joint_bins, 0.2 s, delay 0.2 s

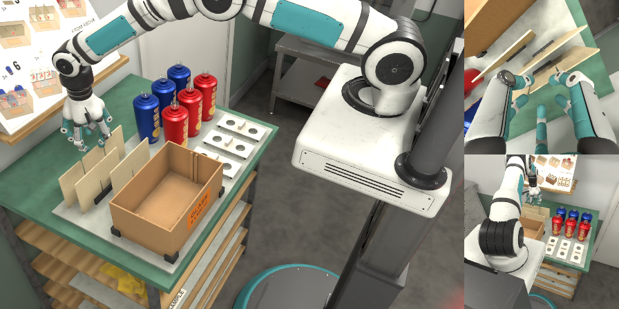R joints -16 70 57 0 53 17, 726 193 181, -1 0 -100, 100 -1 -1, 51, tips 0 -33 147, 32 -10 147, 20 27 147, -20 27 147, -32 -10 147. Torso joints 945. Base. Camera 42 810 967, 28 -67 -69, -89 -44 6

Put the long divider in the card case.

128 136 122 128 126 128 54 128 131 128 125 129 128 126 126 128 129 126 128 131 129 128 128 128 128 128
